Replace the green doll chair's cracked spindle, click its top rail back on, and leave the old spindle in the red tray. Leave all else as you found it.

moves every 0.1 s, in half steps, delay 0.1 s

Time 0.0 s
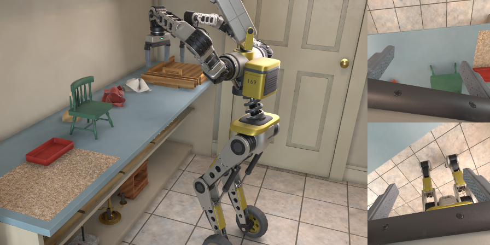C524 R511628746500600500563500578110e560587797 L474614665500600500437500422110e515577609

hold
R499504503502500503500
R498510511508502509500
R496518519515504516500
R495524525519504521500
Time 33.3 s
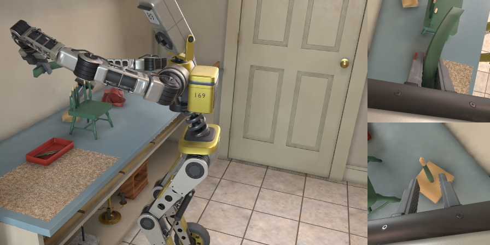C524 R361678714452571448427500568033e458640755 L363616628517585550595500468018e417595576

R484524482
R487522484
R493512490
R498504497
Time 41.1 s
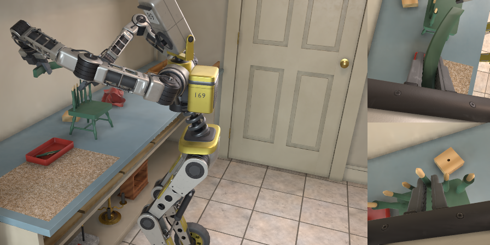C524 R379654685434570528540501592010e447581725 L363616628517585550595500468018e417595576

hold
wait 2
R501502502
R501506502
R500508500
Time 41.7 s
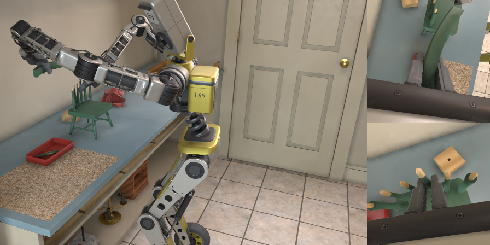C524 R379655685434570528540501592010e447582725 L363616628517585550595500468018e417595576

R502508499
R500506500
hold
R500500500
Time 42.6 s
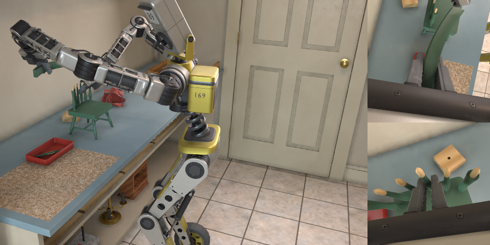C524 R379658685434570528540501592010e445584725 L363616628517585550595500468018e417595576

R501516502
R500510500
R500504500
hold
hold
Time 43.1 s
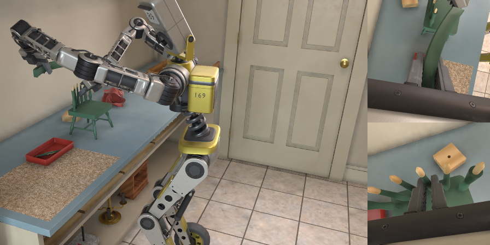C524 R379660685434570528540501592010e445585725 L363616628517585550595500468018e417595576

R500504500499500498514
R500504500499500498505
hold
hold
R506494498
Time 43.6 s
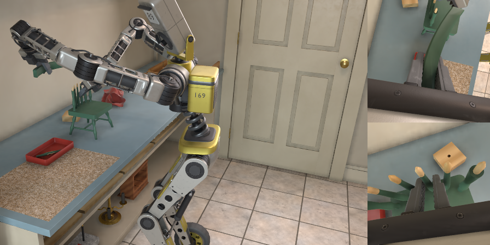C524 R379660685434570528540501592015e445585725 L363616628517585550595500468018e417595576

R515486493
R522476490 L504502509
R527470490e515474497 L507508526
R535464487500498500500e521468499 L513514549
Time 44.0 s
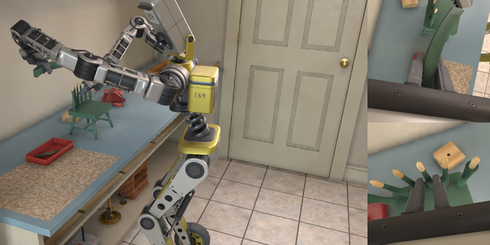C524 R383656684434570528540502592015e447581725 L363617629517585550595500468018e417595576

R545456481500496500500e524466501 L521518572
R553450480502496499500e528464503 L525522586
R557446477502494499500e533462503 L527524590
R557444477501494497500e533462503 L528524591
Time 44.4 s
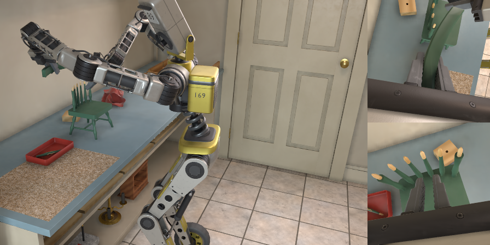C524 R393646679434570526537501593015e453573725 L368621645517585550595500467018e415597580

R555444478501496497500e534464502 L527524592
R549450480502496499500 L527524592
R538462485502496499500 L526524591
R525476491 L525524586e498502552
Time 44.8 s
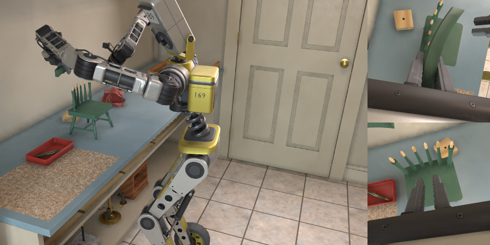C524 R405635675433570524534500594015e460567726 L374627666517585550595500468018e414598590

L523530580e499504550
R502500499 L518536565e499512539
L513542542e494518520
L508542523e494518509
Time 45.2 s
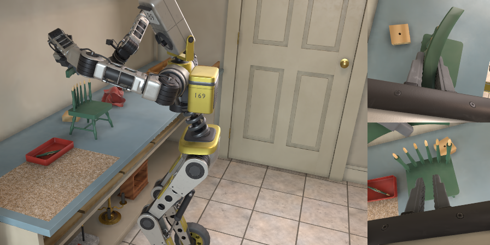C524 R407633674433571524533500594015e461566726 L379634682517585550595500468018e413600599

L504538514
L504526509
L502510503
hold
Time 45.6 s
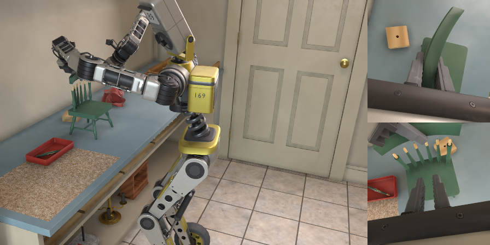C524 R407633674433571524533500594015e461566725 L380641685517585550595500468018e413603599

L500500500
hold
L500504500500502500500
L502510499
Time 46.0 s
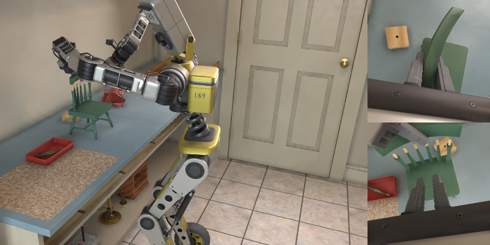C524 R407633674433571524533500594015e461566725 L380641685517585550595500467018e413603599

L502514499
L501518497
L499518498
L500518500
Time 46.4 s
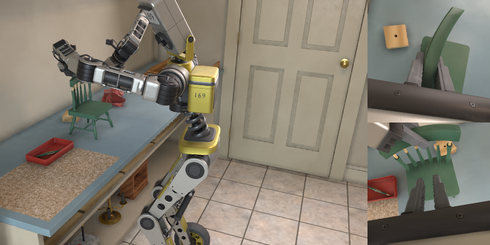C524 R407633674433571524533500594015e461566726 L380645685518585550594500467018e412605599

L500520500
L500522500
L500522500
L500520500
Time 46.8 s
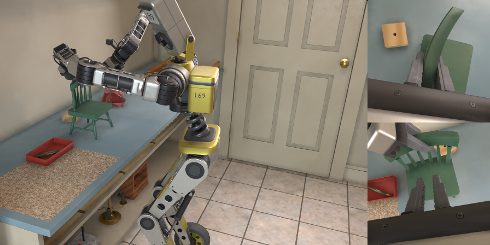C524 R407633674433571524533500594015e461566726 L380649685517585550594500467018e412607598

L500516500
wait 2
L500508500
L500500500
L500494500
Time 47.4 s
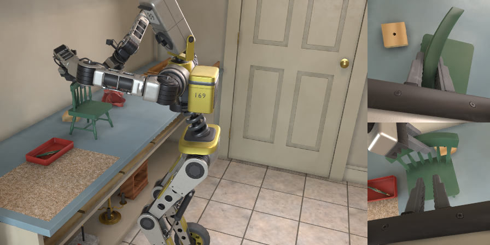C524 R407633674433571524533500594015e461566725 L380650685517585550594500467018e412608598

L500488500
L500486500
hold
hold
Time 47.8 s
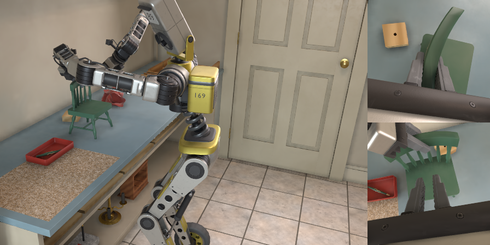C524 R407633674433571524533500594015e461566726 L380648685517585550594501467018e412607598

L500496500
hold
hold
L502502499
L502506499
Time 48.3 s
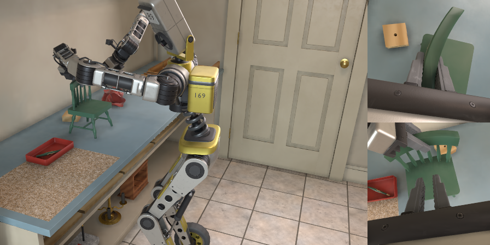C524 R407633674433571524533500594015e461566726 L380648685517585550594501467018e412607598

L502508499
L502506499
L502504499
hold
hold
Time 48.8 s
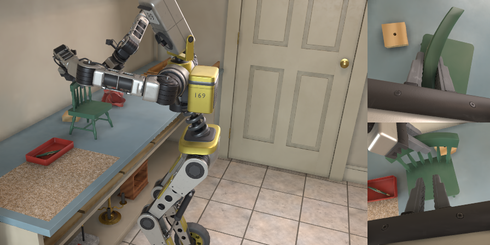C524 R407633674433571524533500594015e461566726 L380649685517585550594500467018e412608598

hold
R500500500500500500540 L502504499499502498540
R500500500500500500540 L502504499499502498540
R500500500500500500540 L500504500500500500540
R500500500500500500512
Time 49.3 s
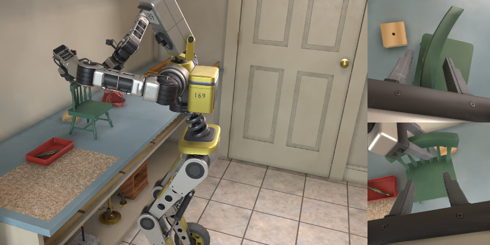C524 R407633674433571524533500594057e461566726 L380650685518585550594500466058e412608598

hold
hold
R502496499 L499492496
R506492498 L497480488e503482493
R512486497 L492466481e503478491
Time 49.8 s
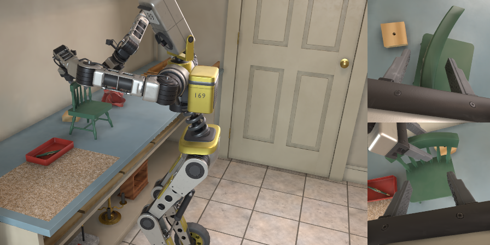C524 R407633674433571524533500594060e461566725 L380650684518585550594500466060e412608598

R518482495 L491460475e503480486
R520480494 L494456466
R520480494 L499450455
R521478491 L503446446
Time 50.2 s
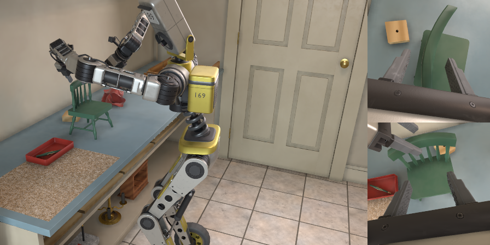C524 R411628673433571524533500594060e464564726 L379640677518585550594500466060e413602592

R522476493 L506446439
R522476493 L506444436
R521478491 L508442435
R519480492 L508442435
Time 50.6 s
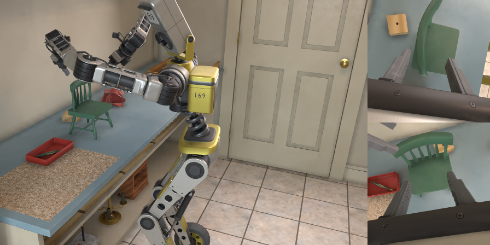C524 R415624671433571524533500594060e466562725 L380629666518585550594500467060e414598583

R517480494 L507444438e517474460
R516482495 L506452446
R512486497 L504464459
R508492497 L504478476
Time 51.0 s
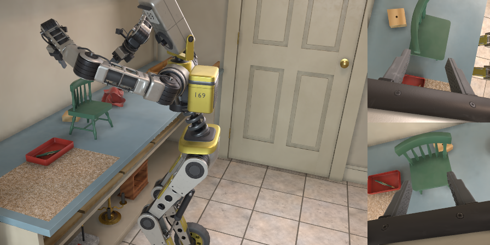C524 R419619670433571524533500594060e469560725 L381617652518585550594500467060e418593574

L501492490
hold
hold
hold
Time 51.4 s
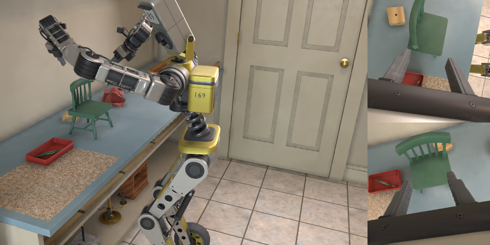C524 R420618670433571524533500594060e469560725 L382614649518585550594500466060e419592573

hold
hold
hold
hold
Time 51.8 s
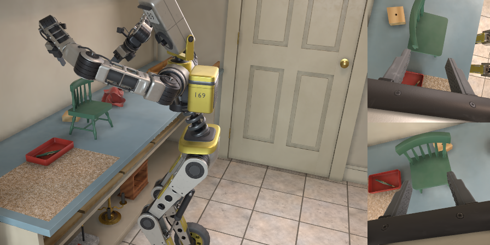C524 R420618670433571524533500594060e469560725 L382614649518585550594500466060e419592573

hold
hold
hold
hold
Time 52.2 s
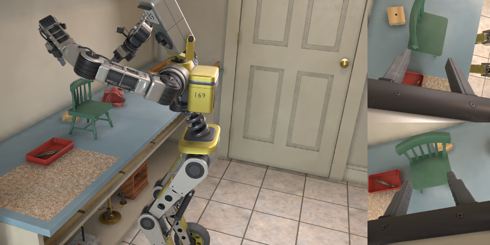C524 R420618670433571524533500594060e469560725 L382614649518585550594500466060e419592573

done
